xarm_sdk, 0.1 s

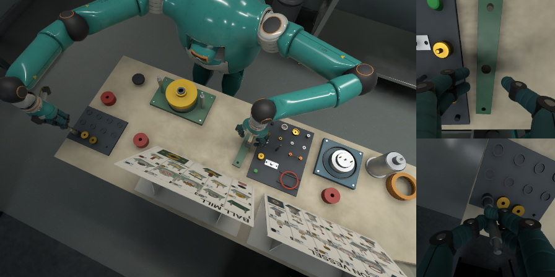R 652 -360 121, 0 1 -100, -40 92 0, 0, tips 0 -5 144, 12 6 145, -12 4 144. L 405 299 58, 0 0 -100, -6 -100 0, 44, tips 0 31 145, 12 -30 147, -12 -30 147. Base. Camera 756 271 917, -31 -13 -94, -39 92 0
right.set_servo_cartesian([651.8, -359.7, 121.0, 179.8, 0.3, -156.7])
right.set_gripper_position(0)
right.move_thumb(0.0, -4.9, 143.7)
right.move_index(11.5, 5.9, 145.4)
right.move_middle(-11.5, 4.2, 144.2)
left.set_servo_cartesian([404.9, 298.9, 58.3, 179.9, 0.1, -3.7])
left.set_gripper_position(294)
left.move_thumb(0.0, 30.8, 145.3)
left.move_index(11.5, -30.3, 146.7)
left.move_middle(-11.5, -29.6, 146.9)
base.move(0.0, 0.0, 0.0)

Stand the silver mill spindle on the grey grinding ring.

right.set_servo_cartesian([652.6, -361.2, 115.8, 179.7, 0.2, -156.7])
right.set_gripper_position(162)
right.move_thumb(0.0, -22.7, 145.6)
right.move_index(11.5, 21.5, 146.7)
right.move_middle(-11.5, 20.9, 146.6)
left.set_servo_cartesian([405.0, 299.0, 58.1, 179.9, 0.1, -3.7])
left.set_gripper_position(291)
left.move_thumb(0.0, 30.8, 146.1)
left.move_index(11.5, -30.2, 146.7)
left.move_middle(-11.5, -29.5, 146.8)
base.move(-0.1, 0.3, 0.0)
